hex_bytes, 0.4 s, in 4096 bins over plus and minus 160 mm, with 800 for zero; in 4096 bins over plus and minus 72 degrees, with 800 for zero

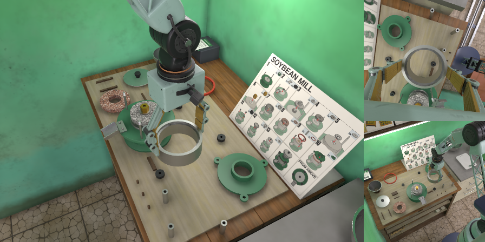R -11 642 551, 1 100 -1, -83 0 -56, 143. Base. Camera 835, 0 72 70, 100 0 0

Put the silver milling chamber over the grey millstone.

2B57F362480280073F437800800800
